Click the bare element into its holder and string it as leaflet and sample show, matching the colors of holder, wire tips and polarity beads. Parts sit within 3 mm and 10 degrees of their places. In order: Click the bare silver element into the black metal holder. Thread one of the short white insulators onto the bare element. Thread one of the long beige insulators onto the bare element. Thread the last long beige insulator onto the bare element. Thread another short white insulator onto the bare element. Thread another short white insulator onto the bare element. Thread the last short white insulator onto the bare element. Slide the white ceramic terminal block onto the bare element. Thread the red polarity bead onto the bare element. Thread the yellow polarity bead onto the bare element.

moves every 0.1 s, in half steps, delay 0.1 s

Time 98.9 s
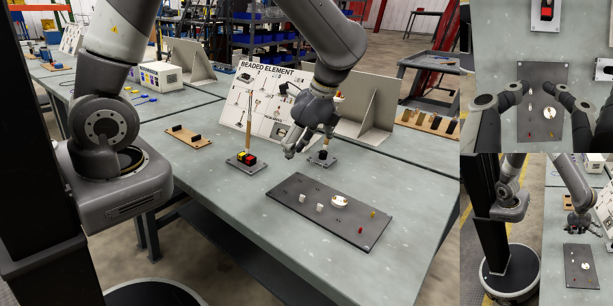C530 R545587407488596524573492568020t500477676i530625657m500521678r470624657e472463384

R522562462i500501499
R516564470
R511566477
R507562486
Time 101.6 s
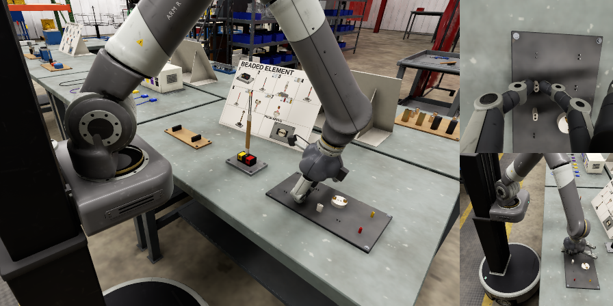C530 R551616398489596524573492568006t500484676i530623658m500514679r470624657e494476386

Rt500505497i500496503m500490495r500494505
Ri500492506r500493506
Rt500506498i500493506r500492506
Ri500495503m500491497r500492506
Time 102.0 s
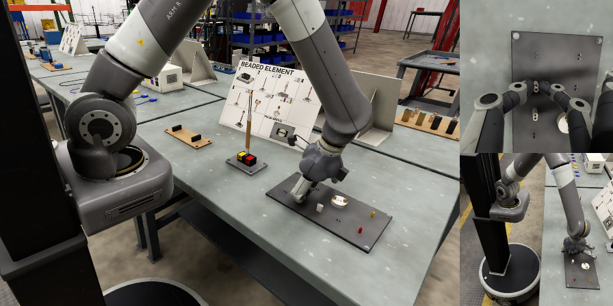C530 R552616398489596524573492568004t500485675i530613667m500512678r470619662e494476386

Ri500498502r500492506
R499496498i500497502r500492505
R499490498i500493504r500492505
R500482497i500494503r500492505
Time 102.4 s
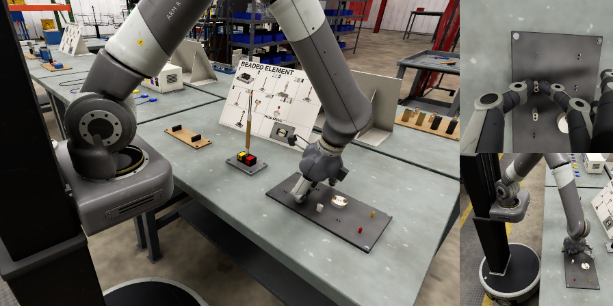C530 R552616398489596524573492568004t500485676i530610669m500512678r470610668e493476386

R500474497i500496502r500492505
R499460498i500495502r500492504
R495448504i500494503r500495502
R492440512
